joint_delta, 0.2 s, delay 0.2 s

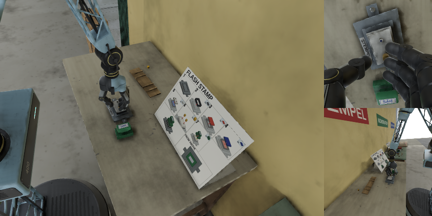R joints -45 35 -9 129 17 18 30, 453 295 877, 0 0 -100, 99 -15 0, 21, tips 0 -24 176, 30 21 178, 0 21 178, -30 21 178. Torso joints 555. Base. Camera 423 -394 1616, 24 62 -75, 96 -28 8

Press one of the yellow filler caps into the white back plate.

R505509504497502495497501t500500500i500500500m500500500r500500500
